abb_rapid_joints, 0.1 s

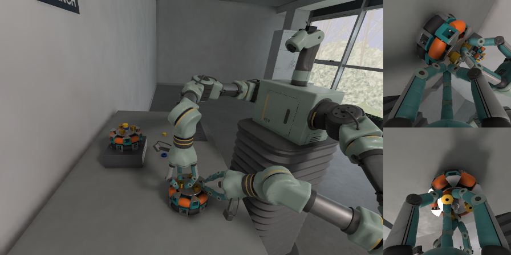R joints 98 -5 -103 58 -107 99 14, 564 74 89, 0 0 -100, -96 -28 0, 22, tips 0 -19 147, 17 10 148, -17 9 147. L joints 54 58 -62 122 -111 44 38, 486 115 90, 38 -76 -52, 89 14 44, 4, tips 0 10 147, 9 -5 147, -8 -5 147. Torso joints 339. Base. Camera 756 522 513, -40 -82 -41, -91 41 7
T_ROB_R: MoveAbsJ [97.7,-4.9,-102.7,57.8,-107.1,99.4,14.2], vmax, fine, tool0;
T_ROB_R: g_MoveTo 21.9;
T_ROB_R: Set_thumb [0.0,-18.6,147.2];
T_ROB_R: Set_index [16.6,9.7,147.5];
T_ROB_R: Set_middle [-16.5,9.4,146.8];
T_ROB_L: MoveAbsJ [53.8,58.4,-62.5,121.7,-111.2,43.8,38.1], vmax, fine, tool0;
T_ROB_L: g_MoveTo 3.6;
T_ROB_L: Set_thumb [0.0,9.8,146.8];
T_ROB_L: Set_index [8.6,-4.8,147.1];
T_ROB_L: Set_middle [-8.5,-4.8,147.1];
Set_torso [338.5];
Set_base [0.0,0.0,0.0];

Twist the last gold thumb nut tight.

T_ROB_R: MoveAbsJ [97.7,-5.0,-102.7,57.6,-107.0,99.4,14.1], vmax, fine, tool0;
T_ROB_R: g_MoveTo 5.9;
T_ROB_R: Set_thumb [0.0,-8.6,143.2];
T_ROB_R: Set_index [3.6,1.8,141.6];
T_ROB_R: Set_middle [-6.2,3.2,142.1];
T_ROB_L: MoveAbsJ [53.5,58.2,-62.6,121.4,-111.1,43.5,38.0], vmax, fine, tool0;
T_ROB_L: g_MoveTo 10.5;
T_ROB_L: Set_thumb [0.0,9.3,147.2];
T_ROB_L: Set_index [17.9,-9.9,151.0];
T_ROB_L: Set_middle [-8.1,-4.7,147.0];
